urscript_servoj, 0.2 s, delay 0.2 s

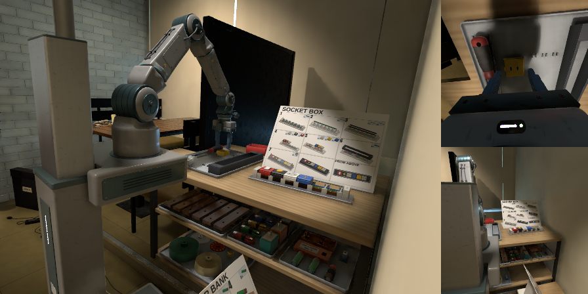R joints -15 39 -12 105 12 37 -8, 560 55 57, 0 0 -100, 6 -100 0, 58. Torso joints 598. Base. Camera -367 -729 323, 74 64 -22, 66 -75 5
servoj([-0.2652, 0.6834, -0.2038, 1.8412, 0.2166, 0.6398, -0.1322])
rq_move(120)
set_torso([0.598])
set_base([0.000, 0.000, 0.0000])

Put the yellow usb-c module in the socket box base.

servoj([-0.2644, 0.6957, -0.2028, 1.8324, 0.2212, 0.6355, -0.1266])
